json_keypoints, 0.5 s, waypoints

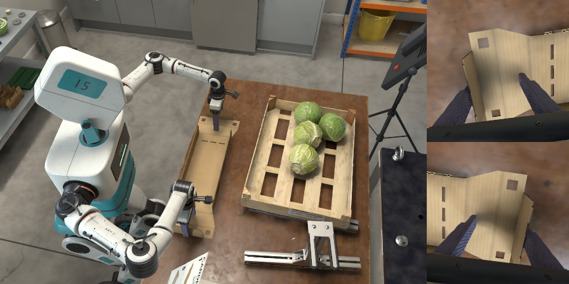R 381 -111 785, 0 3 -100, -13 -99 -3, 83. L 449 429 783, -1 -4 -100, -12 -99 4, 82. Base. Camera 587 -807 2170, -8 62 -78, 100 9 -4
{"right": {"points": [381.4, -113.7, 904.5, 387.8, -59.8, 785.9, 374.2, -161.4, 783.3]}, "left": {"points": [450.3, 433.5, 903.3, 442.8, 378.6, 785.3, 455.5, 479.9, 781.6]}, "base": [0.0, 0.0, 0.000]}

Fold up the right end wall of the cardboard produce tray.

{"right": {"points": [379.7, -114.8, 892.4, 387.1, -58.1, 775.2, 373.7, -159.3, 769.9]}, "left": {"points": [450.4, 433.5, 891.2, 442.6, 376.3, 774.3, 455.2, 477.1, 768.5]}, "base": [0.1, 0.0, 0.000]}
